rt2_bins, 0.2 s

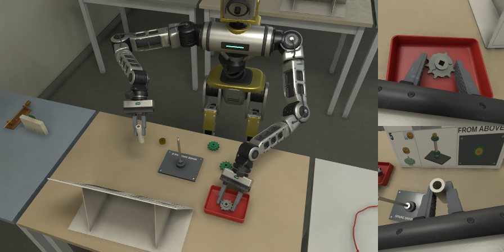R 547 -289 188, 74 19 -64, 25 -97 0, 18. L 679 71 21, 76 -25 -61, -31 -95 0, 49. Base. Camera 1282 129 1070, -66 -20 -72, -24 97 -5

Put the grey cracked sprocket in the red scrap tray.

0 128 128 128 128 128 128 225 128 128 128 128 128 130 110 128 128 128
